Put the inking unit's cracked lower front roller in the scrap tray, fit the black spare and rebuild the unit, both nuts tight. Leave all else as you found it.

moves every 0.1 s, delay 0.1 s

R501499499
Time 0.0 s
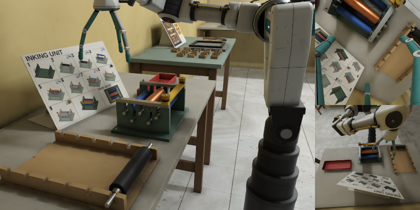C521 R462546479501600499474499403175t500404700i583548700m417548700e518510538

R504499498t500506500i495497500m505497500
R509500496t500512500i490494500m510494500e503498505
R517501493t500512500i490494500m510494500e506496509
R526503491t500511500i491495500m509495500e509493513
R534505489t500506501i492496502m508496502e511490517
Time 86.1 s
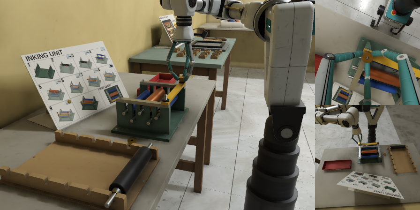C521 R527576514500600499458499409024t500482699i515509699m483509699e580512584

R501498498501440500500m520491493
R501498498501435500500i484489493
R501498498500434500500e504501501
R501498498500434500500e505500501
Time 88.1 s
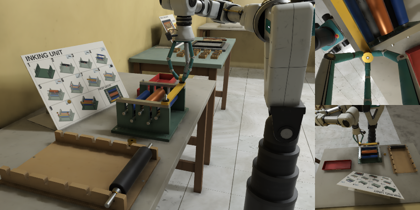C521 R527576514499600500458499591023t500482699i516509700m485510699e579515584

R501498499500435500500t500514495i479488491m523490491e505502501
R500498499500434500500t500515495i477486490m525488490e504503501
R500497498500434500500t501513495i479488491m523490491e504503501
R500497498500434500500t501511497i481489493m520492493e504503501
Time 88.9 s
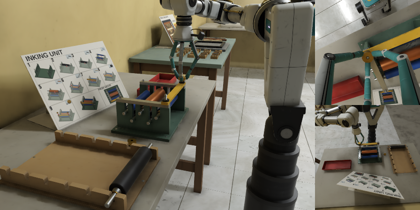C521 R527576514500600499411499455023t500482699i516509699m485509699e579517584

R501498498500494500500t501518494i474486489
Rt501518494
hold
Rt501513496i481489492m521491492
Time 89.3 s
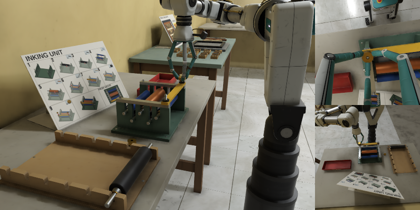C521 R527576514500600499416499445024t500482699i516509700m484510700e579517584

Rt500504499i493496498m507497498
Rt500499500i501500500m499500500
Rt500499500i501501500m499501500
Rt500499500i502501500m499501500
Rt500498500i502501500m499501500
Rt500494500i505503500m496503500
Rt500492500i506504500m494504500
Rt500494500
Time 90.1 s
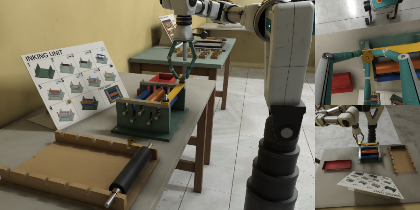C521 R527576514500600499416499446035t500476699i520512700m480512700e579517584

Rt500498500
R501499499500503500500
R501498499500522500500m500500499
R500498498500544500500
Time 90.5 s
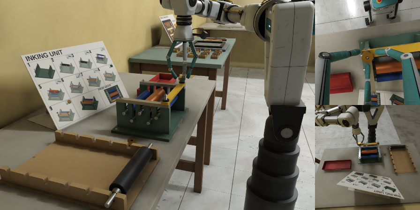C521 R527576514500600499412499453043t500472699i524514700m476515700e579517584

R501498498500560500500
R501499498500565500500e505497501
R501499499500566500500e506496502
R501499499500566500500e506497502
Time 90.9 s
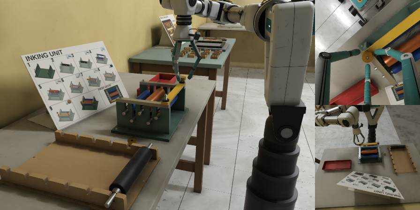C521 R527575514499600500402500517043t500472699i524514700m476514699e579516584

R500499498500565500500e504499501
R500499498500565500500e505499501
R501499498500566501500e506499501
R501500499500566501500e507499501
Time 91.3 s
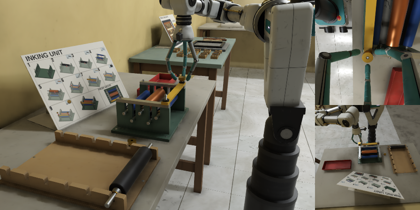C521 R527575514499600500445500584043t500472699i524514700m476514699e579515584

R501499499500566500500e505499501
R501498499500565500500e505499501
R501498498500566500500e504499501
R501498499500566500500e506498501
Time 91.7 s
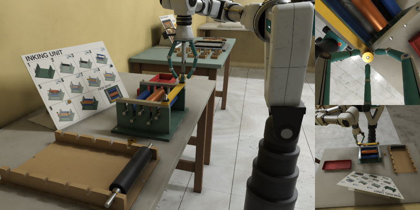C521 R527575514500600501524500597043t500472699i524514700m476514699e579514584

R501499499500566500500
R500499499500565500500
R500500498501565500500
R500500498501566500500
